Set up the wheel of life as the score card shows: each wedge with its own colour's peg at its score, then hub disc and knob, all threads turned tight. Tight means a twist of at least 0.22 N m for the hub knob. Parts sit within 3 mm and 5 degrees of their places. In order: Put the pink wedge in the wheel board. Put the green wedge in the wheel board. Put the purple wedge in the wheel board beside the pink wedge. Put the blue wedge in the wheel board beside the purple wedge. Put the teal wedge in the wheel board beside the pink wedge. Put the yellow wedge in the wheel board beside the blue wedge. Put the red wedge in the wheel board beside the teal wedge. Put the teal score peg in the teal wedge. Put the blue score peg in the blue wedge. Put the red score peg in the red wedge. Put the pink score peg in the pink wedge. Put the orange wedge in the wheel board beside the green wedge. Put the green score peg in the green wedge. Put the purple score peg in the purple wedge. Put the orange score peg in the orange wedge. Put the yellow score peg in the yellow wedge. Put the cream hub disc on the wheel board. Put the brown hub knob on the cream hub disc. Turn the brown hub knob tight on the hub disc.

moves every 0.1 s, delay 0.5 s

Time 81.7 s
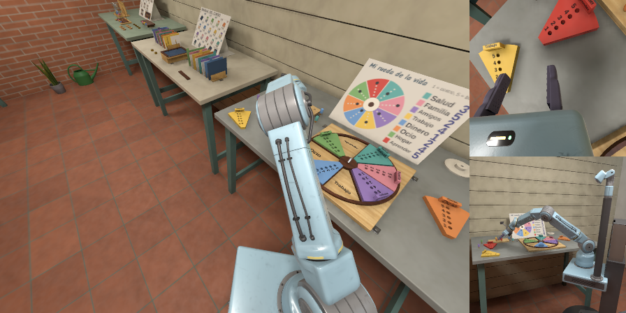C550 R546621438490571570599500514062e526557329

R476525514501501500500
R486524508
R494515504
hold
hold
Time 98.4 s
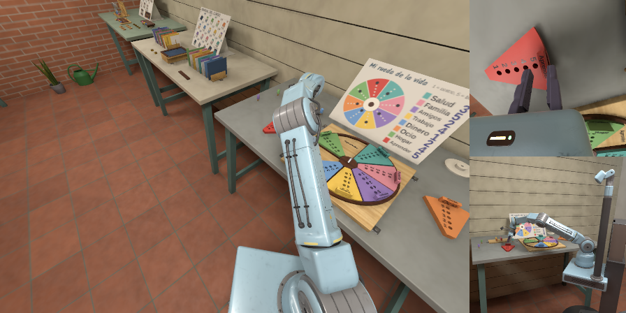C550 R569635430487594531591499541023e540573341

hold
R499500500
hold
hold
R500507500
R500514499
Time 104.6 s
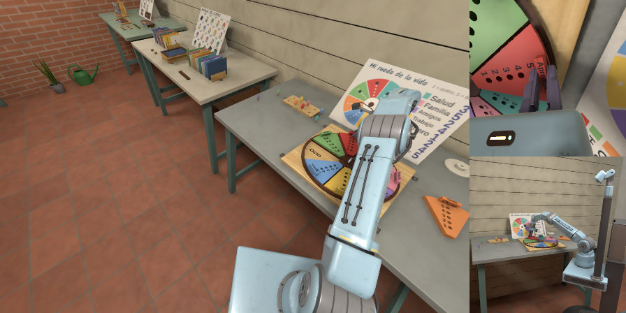C550 R637637398470594517550500587011e594577332

R500499500
hold
R500501500
R500503501
R500505501500500501500
R500505500
R500505499
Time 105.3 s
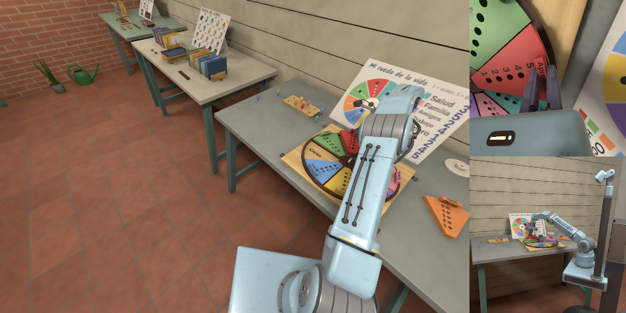C550 R637634398470594517550500587011e595576332

R499504499
R499505499
R500506499
R500506500
R500507500
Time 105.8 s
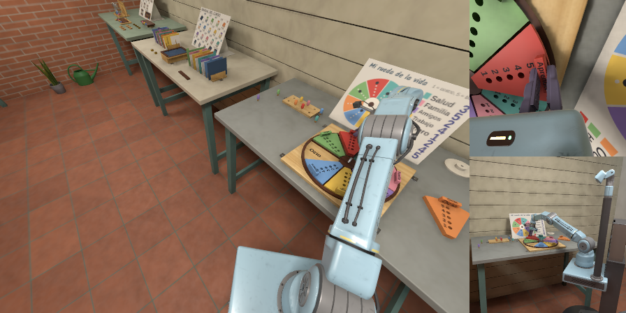C550 R637636398470594517550500587011e595577332

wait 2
R501502500
R500496500
R500491500
R500489500
R501493500
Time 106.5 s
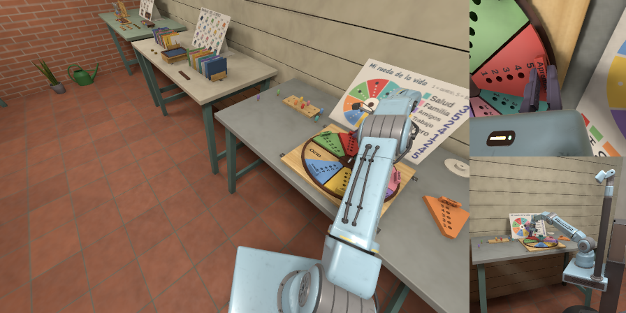C549 R637637398470594518550500587011e595577332

hold
hold
hold
R500502500
R500503501
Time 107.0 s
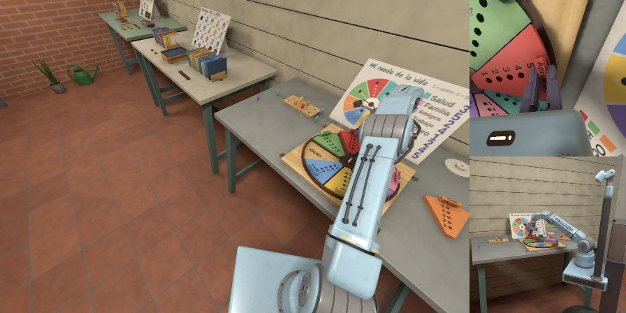C550 R637634398470594517550500587011e595576332

R500505501
R500506500
R499506499
R499504499
R499504499
R500506499
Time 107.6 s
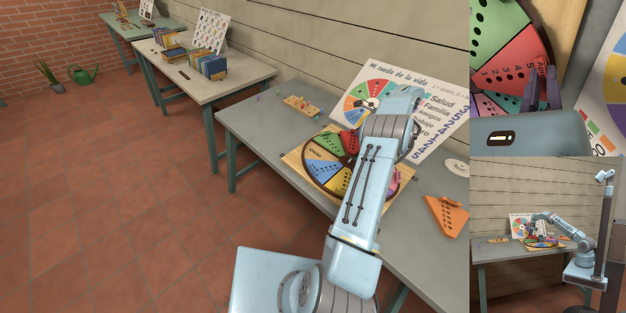C550 R637635398470594517550500587011e595577332

R500506500
R500507500
R500508500
hold
hold
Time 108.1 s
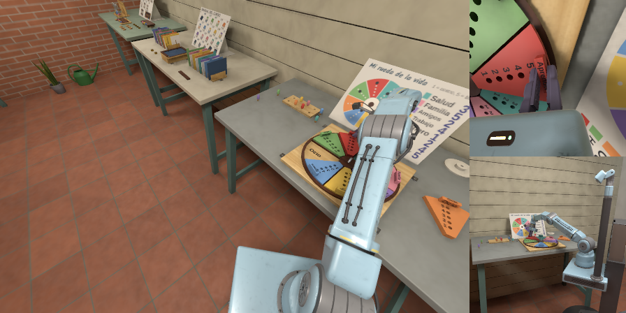C550 R636637398470594517550500587011e595577332

R500502500
R500496500
R500492500
R500489500
R500493500
hold
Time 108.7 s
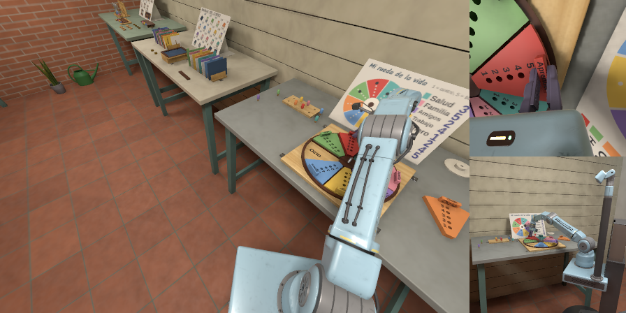C550 R637637398470594518550500587011e595577332

hold
hold
R500502500
R500504500
R500505500
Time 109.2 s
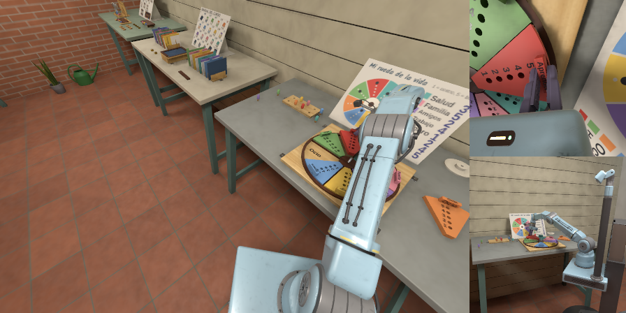C550 R636634398470594517550500587011e595576331

R500505500
R500504499
hold
R499501499
hold
R500502500
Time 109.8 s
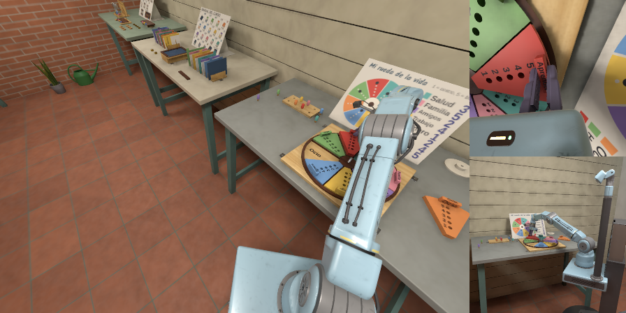C550 R636636398470594517550500587011e595576332

R501503500
R500504500
R500504500
R500503500
R500503500
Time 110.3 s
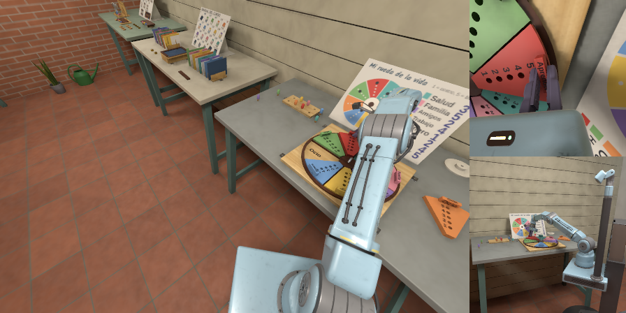C550 R636637398470594517550500587011e595576332

R500502500
hold
hold
R500500500500500500516
hold
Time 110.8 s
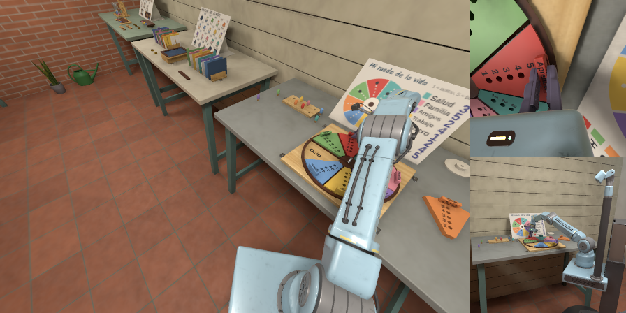C550 R636639398470594517550500587011e595577332

hold
hold
R500498500
R500486500
R500473502500501500500
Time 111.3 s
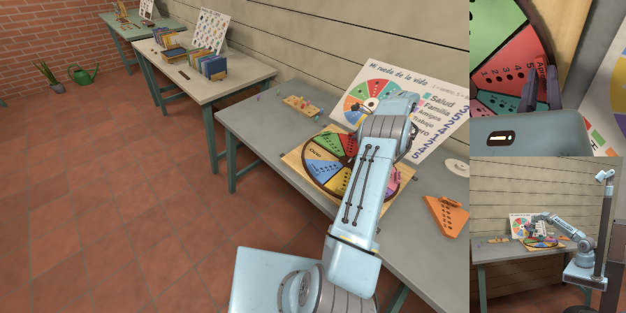C550 R636639398470594517550500587019e595577332

R496465507500505501500
R490465515501511501500
R480475527501519501500
R473487536502525502500
R471498541502529502500
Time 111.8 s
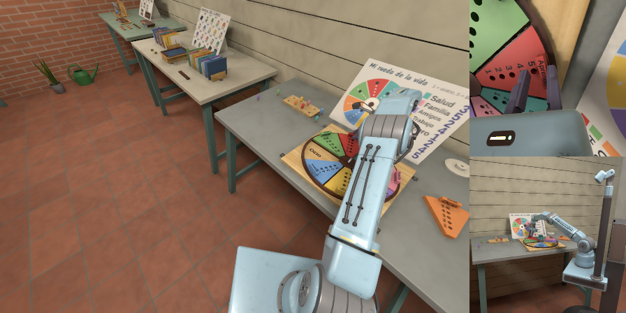C550 R636635398470594517550500587027e595577332

R471501540503532502500
R471505540503532501500
R472509539503531501500e465510516
R476515534503527500500e468515515
R480520528503523500500
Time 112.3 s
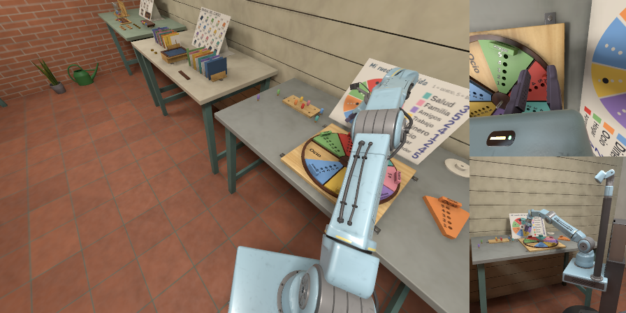C550 R627622411475593528575501566027e589574333

R488522518502517500500
R494521510501511499500
R498514504501506499500
hold
hold
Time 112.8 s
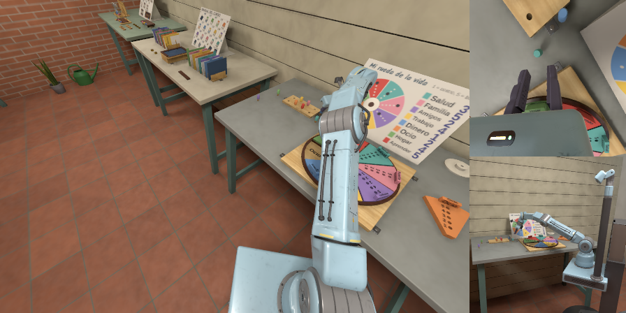C550 R613627431493591542599500517027e573578341

hold
R501507499
R502514498
R501518499
R500516500
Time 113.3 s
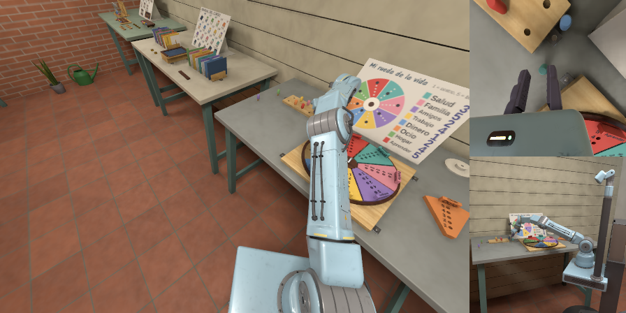C550 R610634435499590544600500502027e566583344

R498513500
R498509499
R498505500
hold
hold
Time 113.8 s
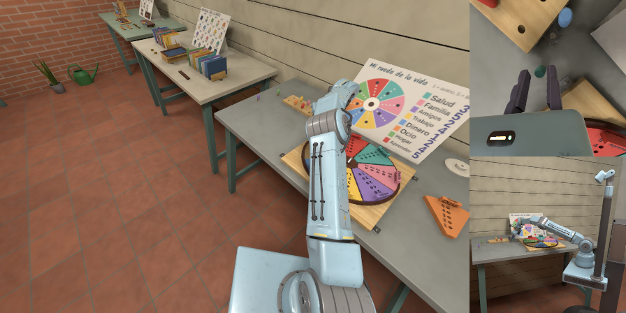C550 R610640435499590544600500502027e566584345

hold
R500500500500500500473
hold
hold
hold
hold
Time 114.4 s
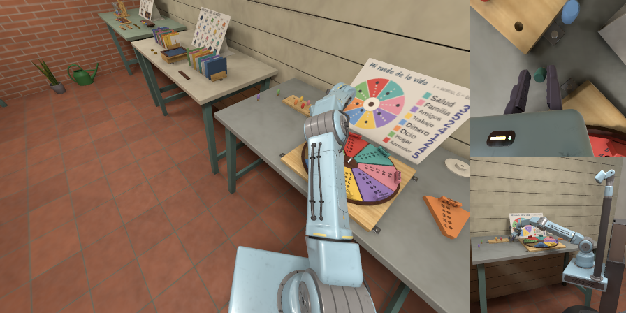C550 R610643435499590544600500502027e565585345

hold
R500491499500499500500
R501476497
R507467487500498500500
R515468473500497500500
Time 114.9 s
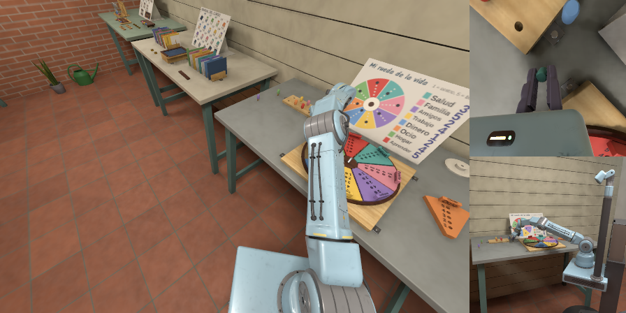C550 R610643435499590544600500502014e565585345

R521476460500497500500
R523486454499496500500
R525493451499495500500
R526498450499495501500
R526500449499494500500e513475480
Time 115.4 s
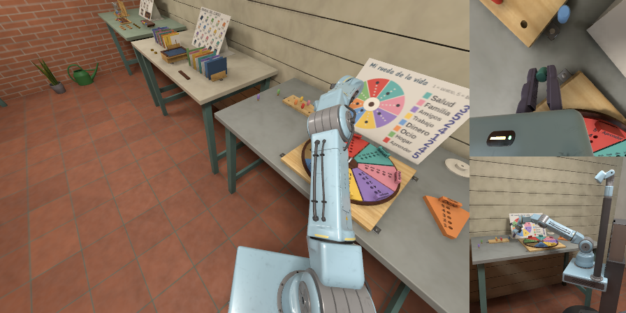C550 R612633431498590544600499505014e565579343

R526501450500494500500e514478481
R526500451500495500500e517480480
R527500450499495500500
R526501451499495500500
R524503454500496501500
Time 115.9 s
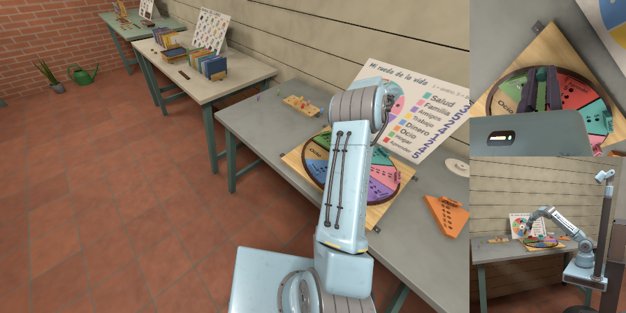C550 R625627405495590544599500513014e568559332

R519507463500497501500
R514513474499498500500
R507513487
R503507495
hold
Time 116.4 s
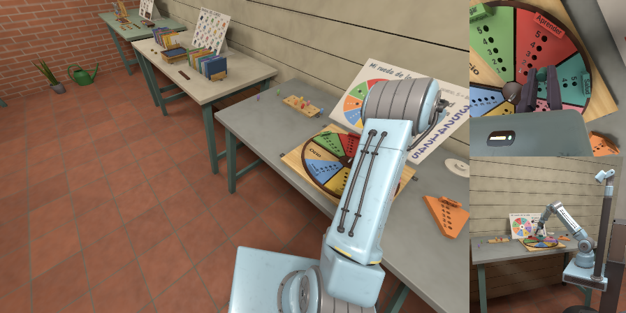C550 R638628379491590543597499523014e577549320

R500500500
hold
R499501500
R499504500
R499506500
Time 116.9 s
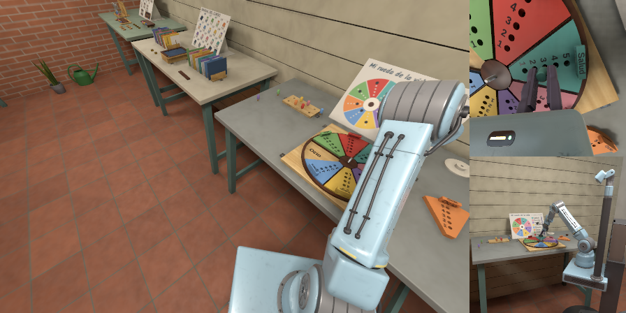C550 R643632369489590542597500525014e583548316

R500506500
R500506500
R500506500
R500507500
R500508500
R500507500
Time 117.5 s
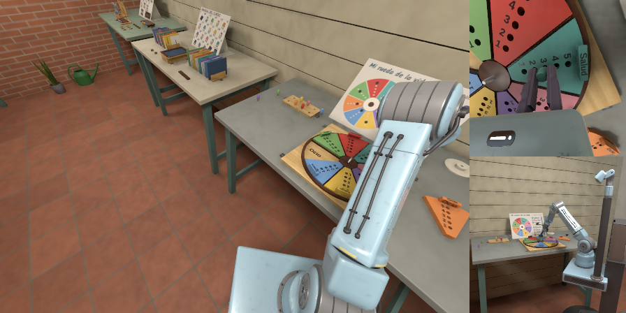C550 R643634369489590542597500525014e583548317

R500504500
R500502500
hold
hold
hold
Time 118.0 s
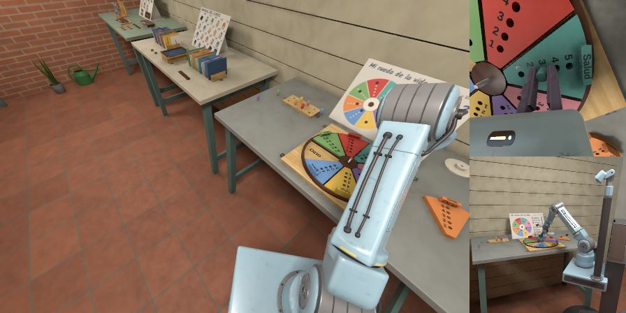C550 R643638369489590542597500525014e584549318

R500500500501500500513
hold
R500500500
hold
R500492500
R501477500
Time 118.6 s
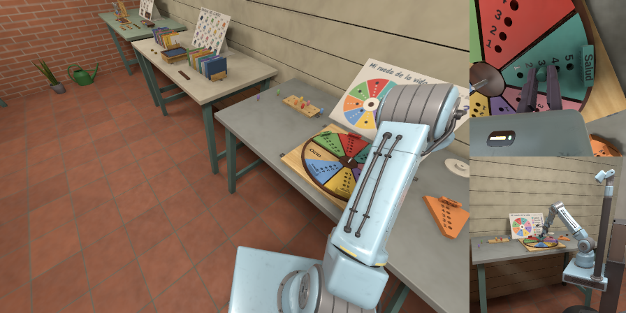C550 R643639369489590542597500525014e585550318

R500464502
R498456506
R495464519501503500500
R490481537504506501500
R486496550505508502500
